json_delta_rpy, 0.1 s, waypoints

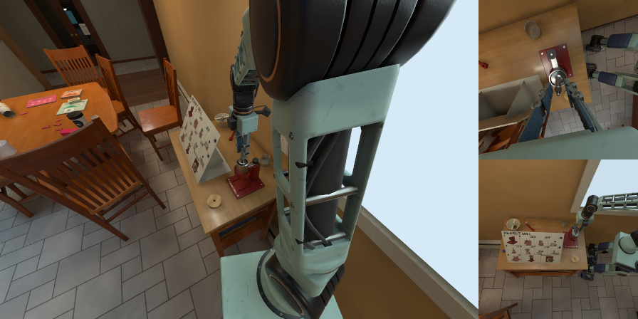R 447 52 247, 0 0 -100, -94 -35 0, 30. Base. Head -8 48. Camera -2 124 699, 67 -9 -74, -13 -99 0

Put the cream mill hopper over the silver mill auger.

{"arm": {"position": {"x": 0.0, "y": 0.0, "z": 8.0}, "rotation": {"roll": 0.3, "pitch": -0.1, "yaw": 0.2}}, "base": {"forward": 0.1, "left": -0.2, "turn_left": 0.0}}
